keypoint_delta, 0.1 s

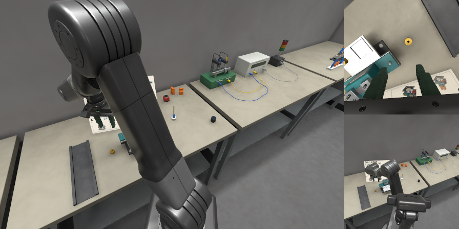R -300 521 490, 0 100 0, -100 0 3, 47. Base. Camera 736, 0 68 73, 100 0 0

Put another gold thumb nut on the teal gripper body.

R488512493500501512501501489 B500500500
